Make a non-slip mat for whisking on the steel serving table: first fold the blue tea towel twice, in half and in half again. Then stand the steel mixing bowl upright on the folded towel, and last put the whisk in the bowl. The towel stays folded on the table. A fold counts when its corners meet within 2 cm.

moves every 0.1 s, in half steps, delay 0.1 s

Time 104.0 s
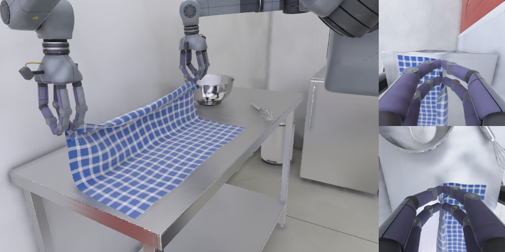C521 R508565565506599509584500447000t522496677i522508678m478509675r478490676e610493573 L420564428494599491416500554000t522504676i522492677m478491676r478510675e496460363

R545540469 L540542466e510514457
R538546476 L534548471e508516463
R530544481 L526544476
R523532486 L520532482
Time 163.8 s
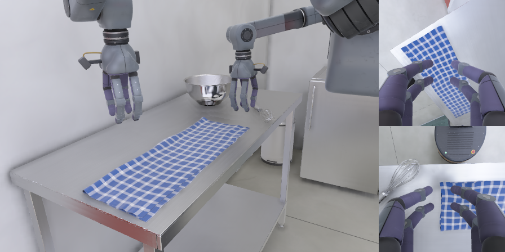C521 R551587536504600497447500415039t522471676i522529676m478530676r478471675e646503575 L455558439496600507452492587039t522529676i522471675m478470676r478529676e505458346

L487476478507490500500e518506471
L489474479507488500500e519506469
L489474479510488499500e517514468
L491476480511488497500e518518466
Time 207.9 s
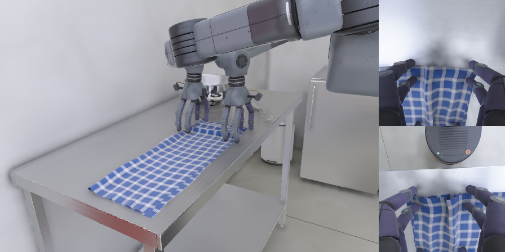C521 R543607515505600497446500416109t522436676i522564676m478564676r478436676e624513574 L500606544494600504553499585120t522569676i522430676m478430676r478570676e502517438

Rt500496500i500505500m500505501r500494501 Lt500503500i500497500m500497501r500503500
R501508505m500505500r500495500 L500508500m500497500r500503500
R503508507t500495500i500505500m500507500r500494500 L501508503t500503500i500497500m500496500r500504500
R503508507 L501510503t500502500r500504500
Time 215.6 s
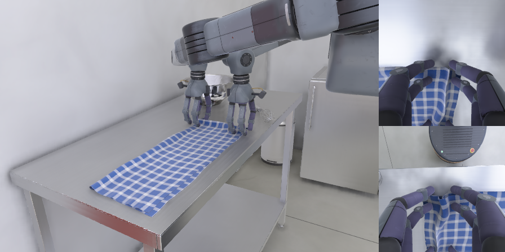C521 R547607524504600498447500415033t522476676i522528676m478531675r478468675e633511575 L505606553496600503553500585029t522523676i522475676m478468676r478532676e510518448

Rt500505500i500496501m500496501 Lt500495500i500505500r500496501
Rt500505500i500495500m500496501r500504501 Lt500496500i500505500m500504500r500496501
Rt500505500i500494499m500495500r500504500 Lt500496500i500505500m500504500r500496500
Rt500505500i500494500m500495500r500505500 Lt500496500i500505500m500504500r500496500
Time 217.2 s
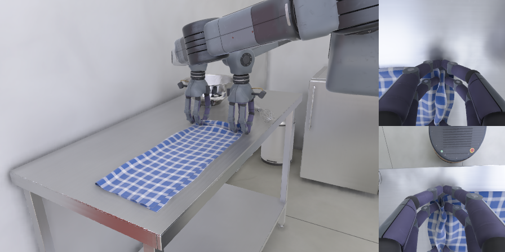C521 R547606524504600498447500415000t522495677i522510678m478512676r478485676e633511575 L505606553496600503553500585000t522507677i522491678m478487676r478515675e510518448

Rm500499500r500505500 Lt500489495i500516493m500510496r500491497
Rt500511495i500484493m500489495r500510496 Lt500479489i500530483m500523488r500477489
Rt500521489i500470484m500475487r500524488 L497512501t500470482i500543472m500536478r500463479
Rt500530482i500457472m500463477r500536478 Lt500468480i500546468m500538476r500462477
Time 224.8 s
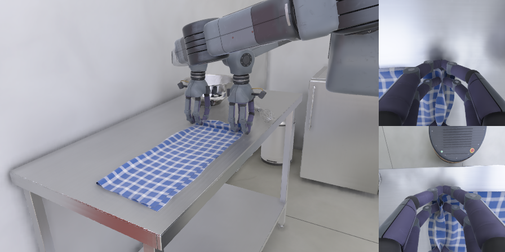C521 R547607524504600498447500415000t522497676i522508678m478509675r478488675e633511575 L505607553496600503553500585000t522505676i522493677m478490674r478512674e510518448

R498462496 L495464497
R494442494 L494444494
R498438492 L496436491
R500450493 L497446493
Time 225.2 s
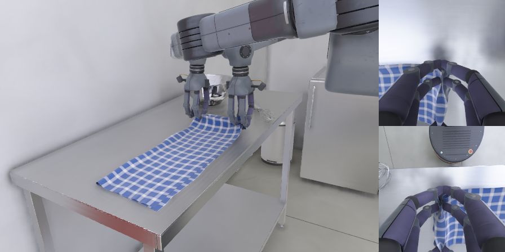C521 R547596523504600498447500415000t522497676i522508678m478509675r478488675e634508575 L504596552495600503553500585000t522505676i522493677m478491674r478512674e506513445

R498466496 L499466497
R498484499 L498486499
hold
L500500500
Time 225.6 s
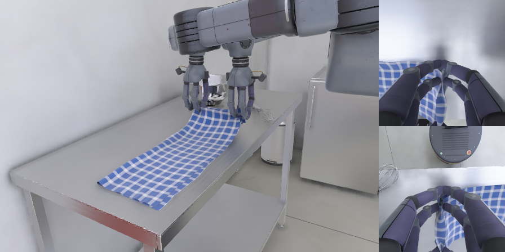C521 R547591522504600498447500415000t522497676i522508678m478509675r478488675e634507576 L503591551495600503553500585000t522505676i522493677m478491674r478512674e505511444

hold
hold
R500500500
hold
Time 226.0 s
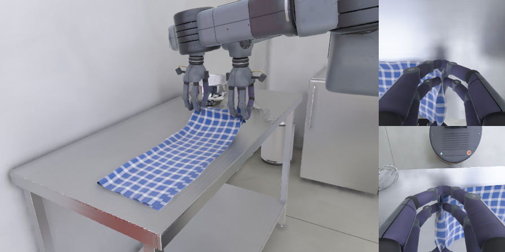C521 R547591522505600498447500415000t522497676i522508678m478509675r478488675e634507576 L504591551496600503553500585000t522505676i522493677m478491674r478512674e505511444

hold
hold
hold
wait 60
R497474493 L497474493
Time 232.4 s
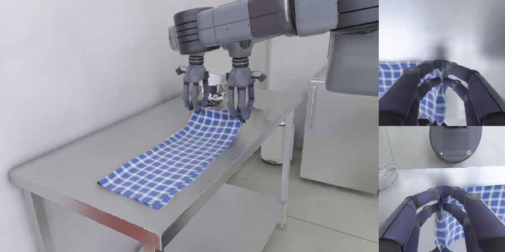C521 R547591522505600498447500415000t522497676i522508678m478509675r478488675e634507576 L504591551496600503553500585000t522505676i522493677m478491674r478512674e505511444

R493446489 L494446487
R492426483 L490426482
R491420480e485474502 L489418479
R490416482 L490414482
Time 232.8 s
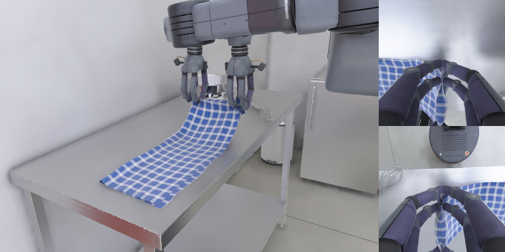C521 R545579519504600498447500415000t522497676i522508678m478509675r478488675e633505576 L502579548495600503553500585000t522505676i522493677m478491674r478512674e502506441

R489416484 L490418482
R490418482498498499500 L490418482
R489420479 L487418478
R480434467 L481432465
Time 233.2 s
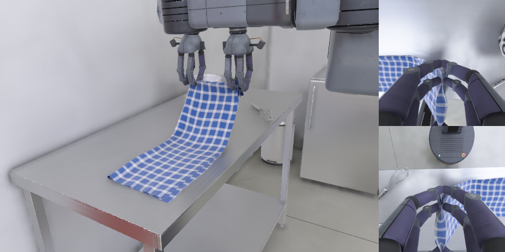C521 R543560516504600497447500415000t522497676i522508678m478509675r478488675e629499576 L500561544495600503553500585000t522505676i522493677m478491674r478512674e498498436

R471454455 L472452453
R466488444 L464488443
R462518439e431498486 L462520439
R461534441e431504482 L464534440
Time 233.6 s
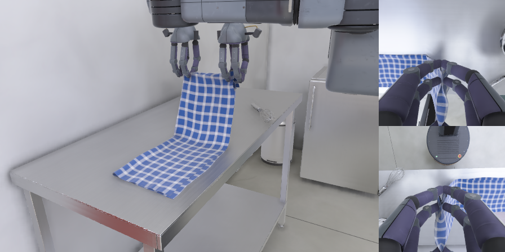C521 R536553505505600497447500415000t522497676i522508678m478509675r478488675e617497575 L493553533495600503553500585000t522505676i522493677m478491674r478512674e493494427

R463534442 L464534443
R469530444 L468530445
R471526447 L469528446
R470524449 L468524448
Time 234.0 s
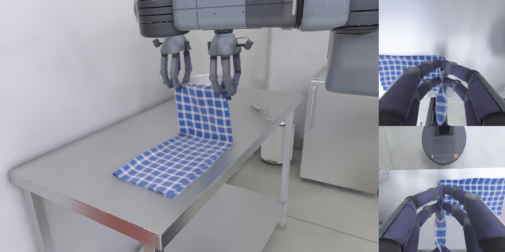C521 R528561491505600497447500415000t522497676i522508678m478509675r478488675e598499569 L484561520495600503553500585000t522505676i522493677m478491674r478512674e487498411

R468524448 L468522448
R468522448 L468522448
R470520449 L469520451
R474516458 L476518459
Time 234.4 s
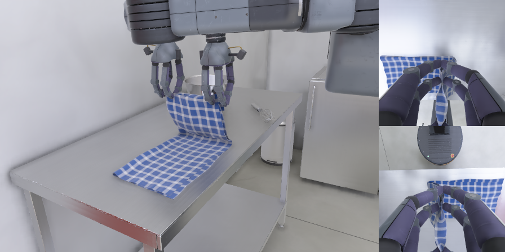C521 R520566480505600497447500415000t522497676i522508678m478509675r478488675e586502562 L477566508495600503553500585000t522505676i522493677m478491674r478512674e485500400

R481512470 L482512468
R493508484 L492506483
R499502497
R502500501
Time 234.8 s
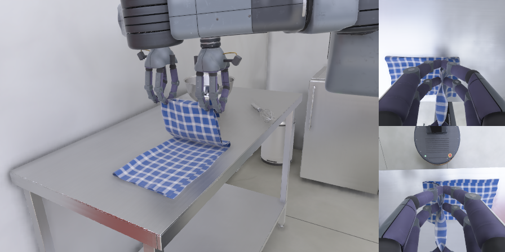C521 R518568475505600497447500415000t522497676i522508678m478509675r478488675e582503559 L474568504496600503553500585000t522505676i522493677m478491674r478512674e485501396

hold
hold
hold
hold
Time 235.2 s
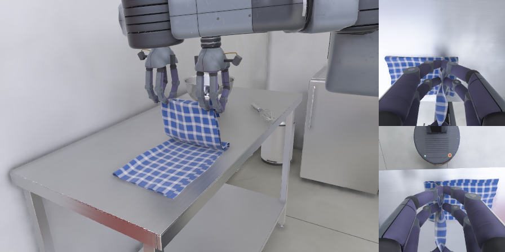C521 R518568476505600497447500415000t522497676i522508678m478509675r478488675e582503559 L475568504496600503553500585000t522505676i522493677m478491674r478512674e485501396

hold
hold
hold
hold
hold
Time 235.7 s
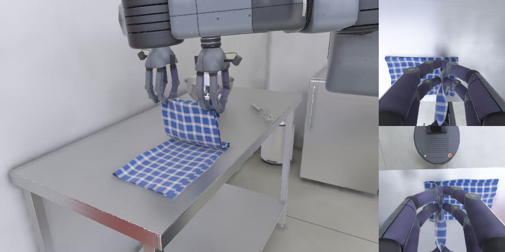C521 R518568476505600497447500415000t522497676i522508678m478509675r478488675e582503559 L475568504496600503553500585000t522505676i522493677m478491674r478512674e485501396

hold
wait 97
R492498483 L490500482
R480498467 L479500461
R477500458 L472500453
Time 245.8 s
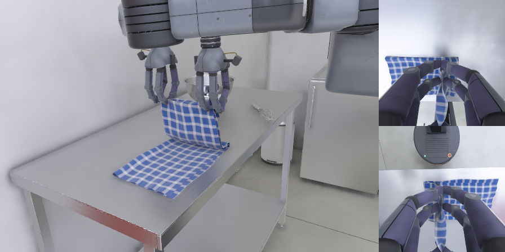C521 R517568475505600497447500415000t522497676i522508678m478509675r478488675e581503558 L474568503495600503553500585000t522505676i522493677m478491674r478512674e485501395

R477500458 L472500453
R480500464 L476498459
R484500472 L483498471
R492500486 L492498486
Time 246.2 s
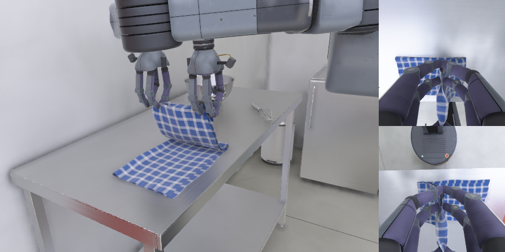C521 R511568465505600497447500415000t522497676i522508678m478509675r478488675e572503550 L467568492496600503553500585000t522505676i522493677m478491674r478512674e484501384

L499500495
hold
L500500500
hold
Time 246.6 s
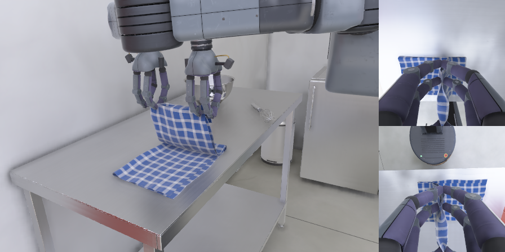C521 R511568464505600497447500415000t522497676i522508678m478509675r478488675e572503550 L467568490496600503553500585000t522505676i522493677m478491674r478512674e484501383

hold
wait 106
R494504487 L490504485
R485512475 L481512470
R480528464 L476528462
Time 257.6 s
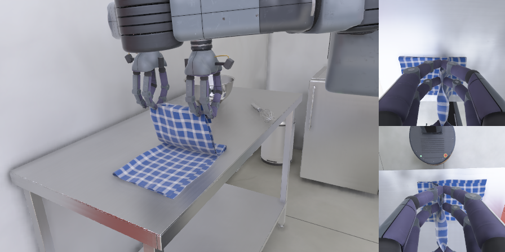C521 R510569462505600497447500415000t522497676i522508678m478509675r478488675e570504548 L465569488495600503553500585000t522505676i522493677m478491674r478512674e485501381

R477540460 L476542459
R476546462 L477550460
R477548465 L478548463
R480552467 L481550465
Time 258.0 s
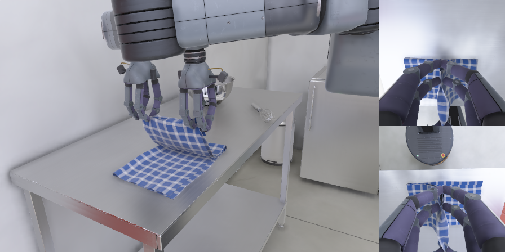C521 R505577455505600497447500415000t522497676i522508678m478509675r478488675e565507542 L460577481496600503553500585000t522505676i522493677m478491674r478512674e486503375

R480550467 L480550467
R481550465 L480552467
R482550468 L479550469
R484548472 L483546471
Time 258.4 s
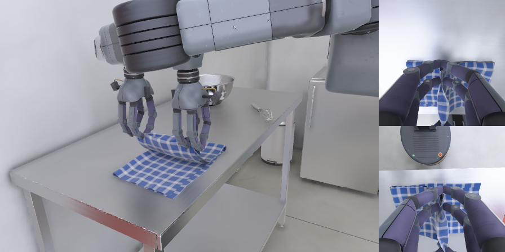C521 R500588447505600497447500415000t522497676i522508678m478509675r478488675e560512533 L456588473496600503553500585000t522505676i522493677m478491674r478512674e487507370

R486544477 L485542475
R488538481 L489538479
R490536482 L493534484
R491532488 L493528489
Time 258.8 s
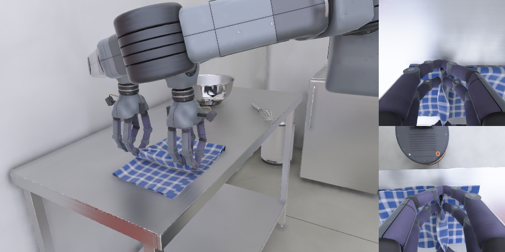C521 R497598442505600497447500415000t522497676i522508678m478509675r478488675e558517527 L452598468496600503553500585000t522505676i522493677m478491674r478512674e488510367

R496528491 L495524490
R498516496 L497514493
hold
R500500500
